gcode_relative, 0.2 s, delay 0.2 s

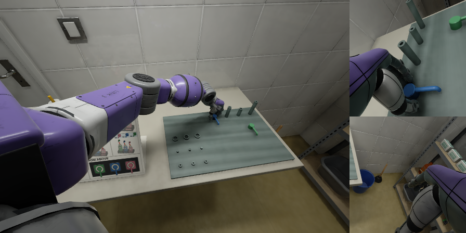R 439 -400 408, 0 0 -100, 100 0 0, 96, tips 15 -12 123, 21 106 124, 4 106 125, -13 107 122. L 680 194 29, 0 0 -100, -97 23 0, 36, tips 15 -21 124, 24 -72 125, 6 -72 126, -10 -40 66. Base. Head 37 46. Camera 133 49 559, 56 42 -72, 60 -80 0

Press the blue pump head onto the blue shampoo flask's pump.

T2 G91 G1 X0.0 Y0.0 Z0.0 A0.0 B0.0 C0.0 S22.0
T2 M100 (thumb) 0.1 -2.0 0.0
T2 M100 (index) 0.0 3.0 0.0
T2 M100 (middle) 0.0 3.6 0.1
